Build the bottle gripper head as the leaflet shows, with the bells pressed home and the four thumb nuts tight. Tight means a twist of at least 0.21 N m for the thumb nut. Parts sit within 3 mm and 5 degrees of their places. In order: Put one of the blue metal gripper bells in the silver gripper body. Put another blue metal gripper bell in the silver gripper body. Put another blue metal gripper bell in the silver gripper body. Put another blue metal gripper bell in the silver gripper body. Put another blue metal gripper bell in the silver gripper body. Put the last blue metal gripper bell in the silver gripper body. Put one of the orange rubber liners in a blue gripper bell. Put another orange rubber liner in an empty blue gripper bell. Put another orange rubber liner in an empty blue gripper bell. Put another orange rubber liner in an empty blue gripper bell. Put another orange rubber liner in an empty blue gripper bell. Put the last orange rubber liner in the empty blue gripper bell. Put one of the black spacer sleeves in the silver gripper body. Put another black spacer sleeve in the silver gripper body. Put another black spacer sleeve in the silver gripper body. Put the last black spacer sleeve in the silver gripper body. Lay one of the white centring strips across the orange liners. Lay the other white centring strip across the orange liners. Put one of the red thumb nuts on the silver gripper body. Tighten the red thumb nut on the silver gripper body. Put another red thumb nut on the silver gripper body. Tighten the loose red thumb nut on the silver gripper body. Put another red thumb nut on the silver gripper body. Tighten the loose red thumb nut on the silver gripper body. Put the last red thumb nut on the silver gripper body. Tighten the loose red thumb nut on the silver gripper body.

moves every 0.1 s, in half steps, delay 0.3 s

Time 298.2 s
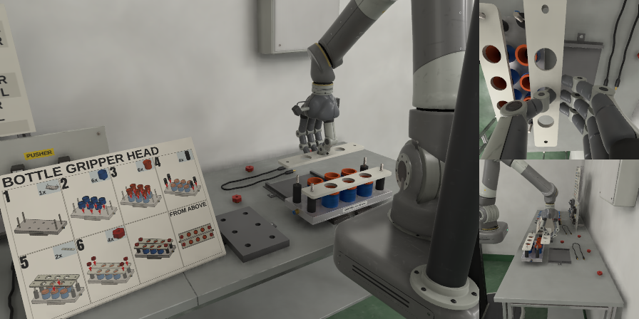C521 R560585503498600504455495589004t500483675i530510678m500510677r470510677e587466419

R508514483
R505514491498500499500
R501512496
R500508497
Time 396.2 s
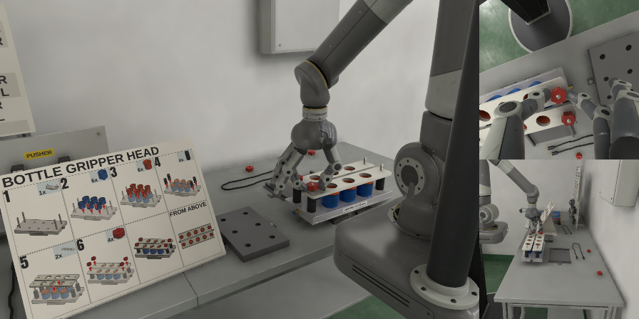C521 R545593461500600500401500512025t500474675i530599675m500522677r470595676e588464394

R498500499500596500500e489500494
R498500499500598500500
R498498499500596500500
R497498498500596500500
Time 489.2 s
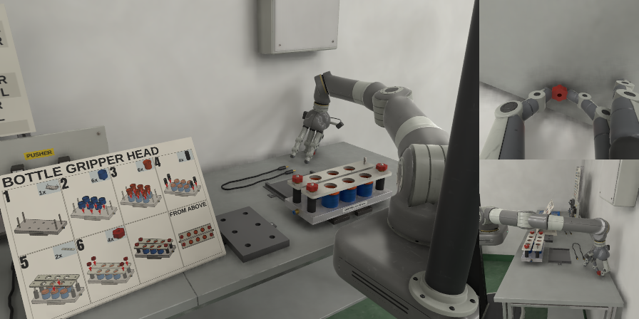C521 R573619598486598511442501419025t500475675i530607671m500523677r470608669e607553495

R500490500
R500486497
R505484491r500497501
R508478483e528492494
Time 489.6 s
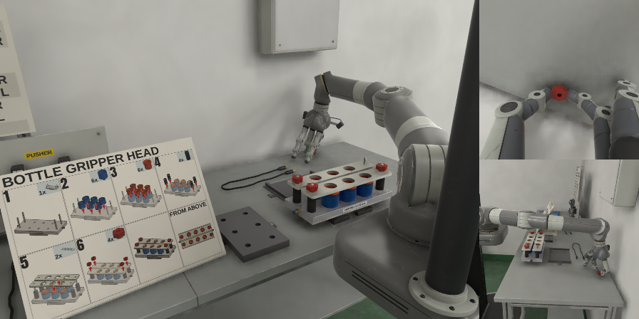C521 R573618598486598511442501419025t500475675i530608670m500523677r470599675e607552495

R510472475
R509470462
R512466449497498500500
R515464435497496500500e576470468
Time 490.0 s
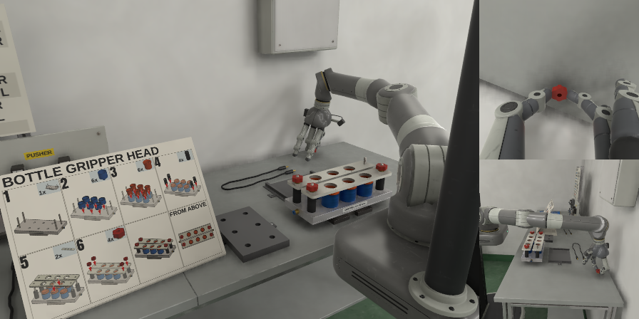C521 R574615596486598511442501419025t500475675i530608670m500523677r470595676e614550493

R516460431499494502500
R518456425499492502500
R518454418497490500500
R515450415496490502500e561466451
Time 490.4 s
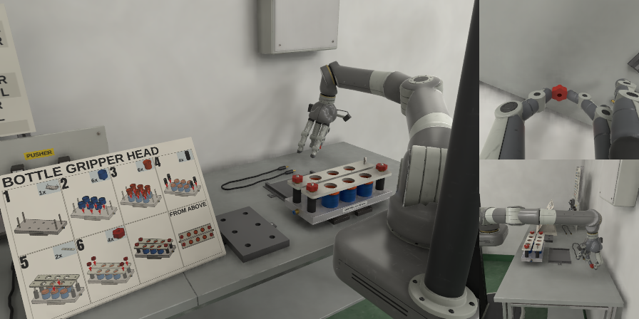C521 R578606582486598511444501417025t500475675i530608670m500523677r470595676e631542486

R517450412496490502500
R519452413496490499500e552468446
R519454413496490499500
R517458412496492502500
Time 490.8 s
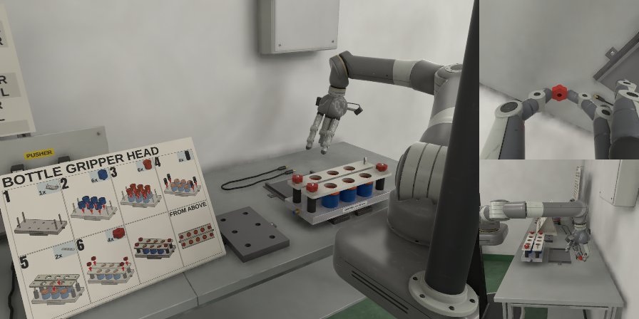C521 R581596566485598510449501414025t500475675i530608670m500523677r470595676e645534474

R517466409e547480440
R517472407497498500500
R517474407497498500500e545486436
R520478406
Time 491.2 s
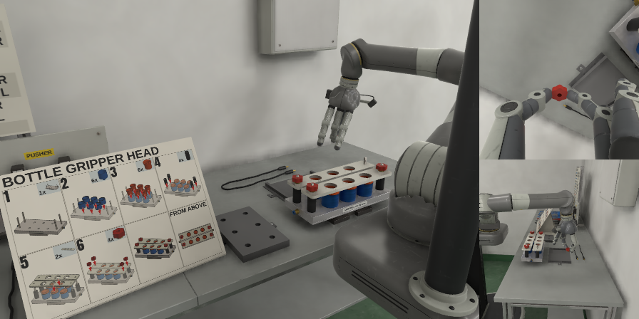C521 R585587546485598508454500411025t500475675i530608670m500523677r470595676e657528460

R521486408e541498433
R519492413
R517498422
R516502434e526506450
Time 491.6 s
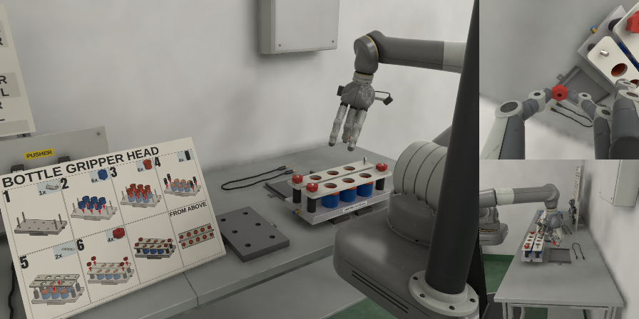C521 R590582523485598508455500411024t500475675i530608670m500523677r470595676e667526445

R513508444
R510512457
R505514471
R502514484
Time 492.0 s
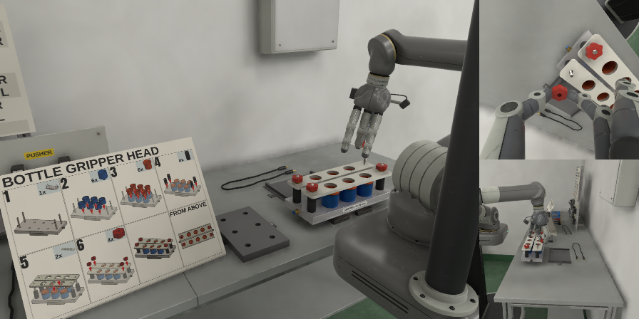C521 R594582508485599508455500411024t500475675i530608670m500523677r470595676e673527433

R502512494
R501510498
R500506500
hold
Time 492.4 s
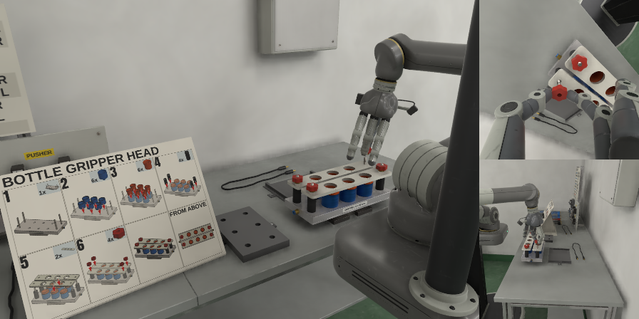C521 R595585504484599507455499411024t500475675i530608670m500523677r470595676e675529429

hold
hold
hold
hold
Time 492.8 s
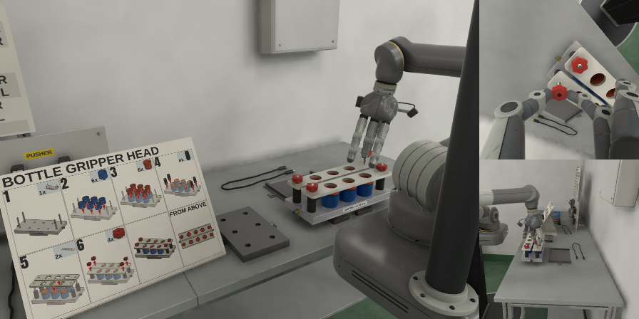C521 R595586504484599507455499411024t500475675i530608670m500523677r470595676e675529430

hold
hold
R500500503
hold
R500502503
R499504502
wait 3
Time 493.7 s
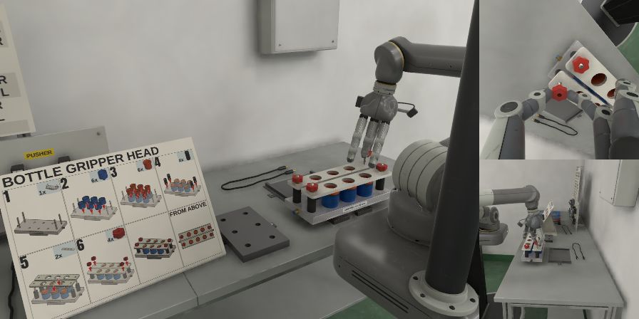C521 R595587504484599507455499411024t500475675i530608670m500523677r470595676e675529430

R502500501
R502502501
hold
R500504500e502508504
hold
R498502499
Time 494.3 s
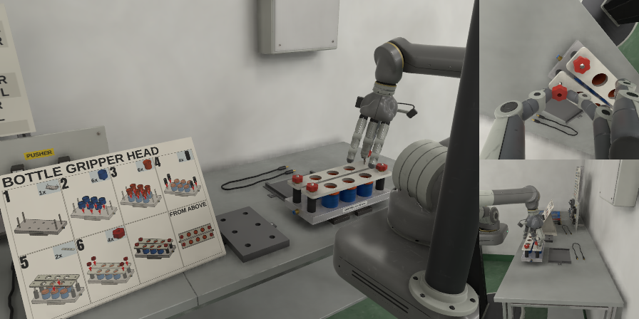C521 R595587505484599507455499411024t500475675i530608670m500523677r470595676e675529430

R498502499
hold
hold
R500504500
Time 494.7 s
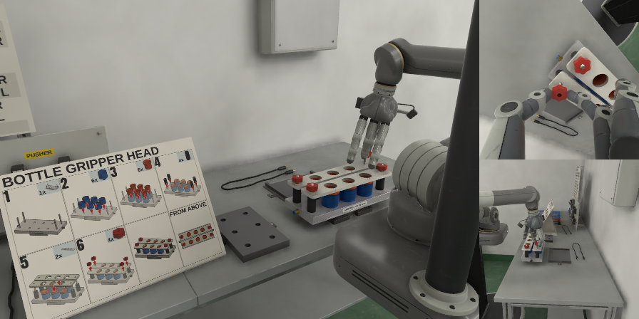C521 R595587504484599507455499411024t500475675i530608670m500523677r470595676e675530431

hold
R500504500
R500506500
hold
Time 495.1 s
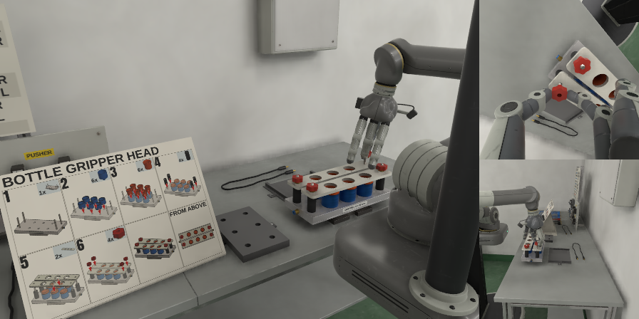C521 R595588505484599507455499411024t500475675i530608670m500523677r470595676e675530431

hold
R499502502
R499500502
R497500500
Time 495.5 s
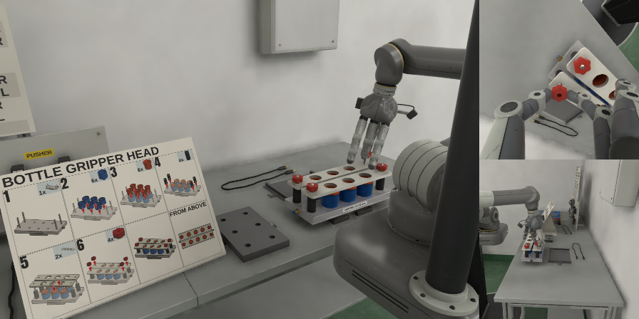C521 R595588505484599507455499411024t500475675i530608670m500523677r470595676e675530430

R497498500
hold
hold
hold
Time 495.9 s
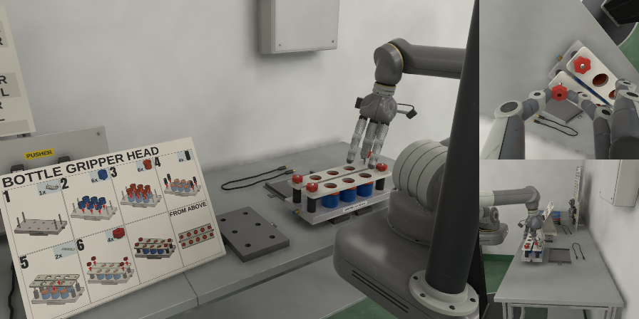C521 R595587505484599507455499411024t500475675i530608670m500523677r470595676e675530431

R500500497
hold
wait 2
R498502499
hold
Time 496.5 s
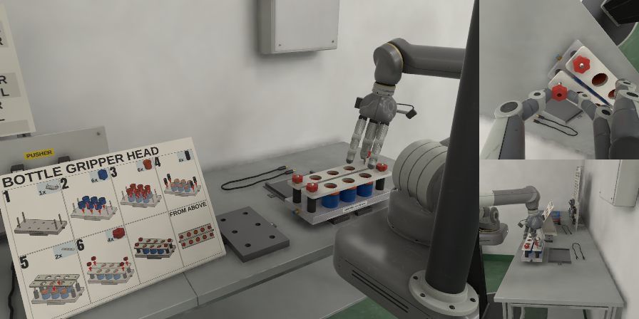C521 R595587504484599507455499411024t500475675i530608670m500523677r470595676e675530431

R500502500
R502504501
R500506500
hold
R501502498
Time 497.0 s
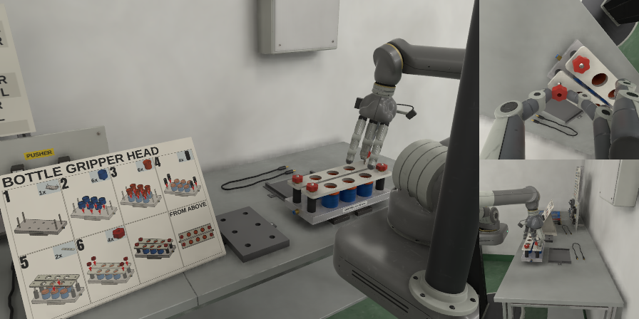C521 R594588504484599507455499411024t500475675i530608670m500523677r470595676e675530431

hold
hold
R498500499
hold
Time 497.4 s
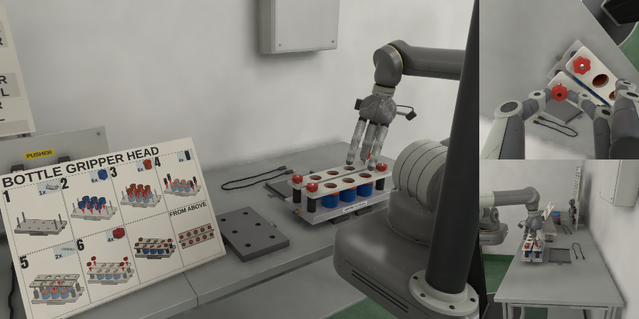C521 R595589504484599507455499411024t500475675i530608670m500523677r470595676e675531430

R497502500
R497504500
R497506500
R498508499
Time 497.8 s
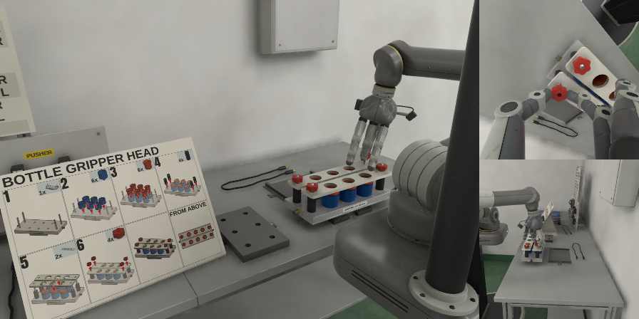C521 R594589504484599507455499411024t500475675i530608670m500523677r470595676e675531431

R498510499
R500508500
R498508499
R500508497
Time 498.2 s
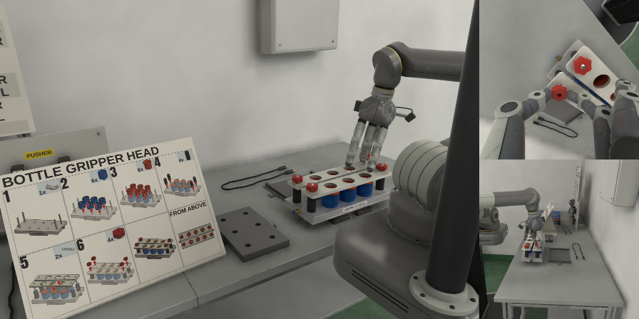C521 R594590504484599507455499411024t500475675i530608670m500523677r470595676e675531431

R500506497
R498504499
hold
hold
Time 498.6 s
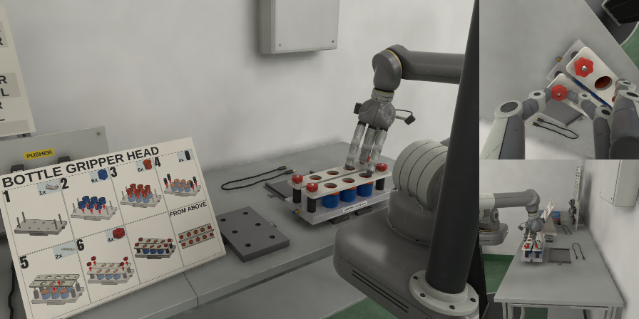C521 R594592504484599507455499411024t500475676i530608670m500523677r470595676e676532431

R498502499498500496500
R497502500496500489500
R496502502494500485500e475470529
R496502502492500484500
